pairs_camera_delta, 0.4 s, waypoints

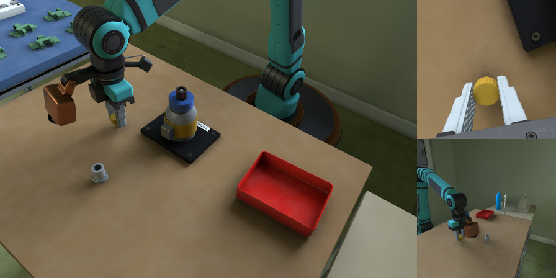R -224 -51 773, -7 69 72, 67 57 -48, 28. Camera 563, 7 -69 -72

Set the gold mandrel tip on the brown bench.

position x=+0 y=+0 z=+1 grip=-28
